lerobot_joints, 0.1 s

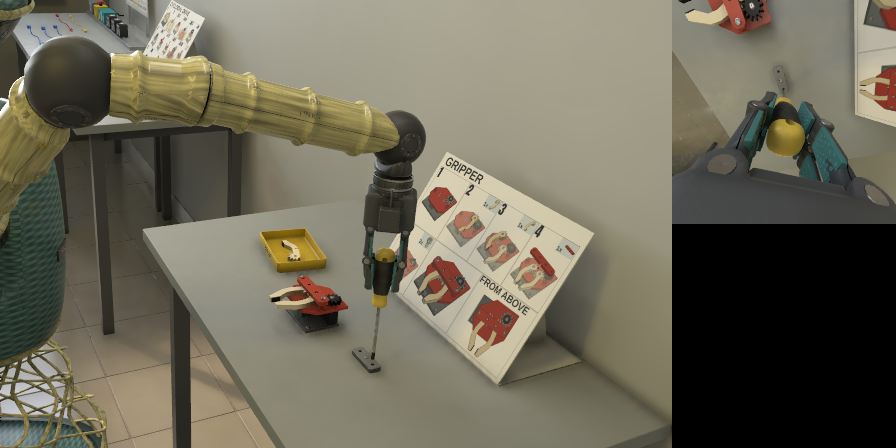R joints 144 29 27 84 -43 -77 121, 811 -328 177, -1 -7 -100, 99 -16 0, 30. Torso joints 405. Base. Camera 626 -1440 769, 8 91 -41, 100 -6 7
{"j1.pos": 144.2, "j2.pos": 29.0, "j3.pos": 27.1, "j4.pos": 84.1, "j5.pos": -43.4, "j6.pos": -76.7, "j7.pos": 121.1, "grip.pos": 27, "t1.pos": 404.9, "forward.pos": 0.0, "left.pos": 0.0, "turn_left.pos": 0.0}

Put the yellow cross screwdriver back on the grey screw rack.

{"j1.pos": 144.4, "j2.pos": 29.2, "j3.pos": 27.1, "j4.pos": 84.4, "j5.pos": -43.5, "j6.pos": -76.3, "j7.pos": 121.2, "grip.pos": 0, "t1.pos": 404.9, "forward.pos": -0.1, "left.pos": 0.1, "turn_left.pos": 0.0}
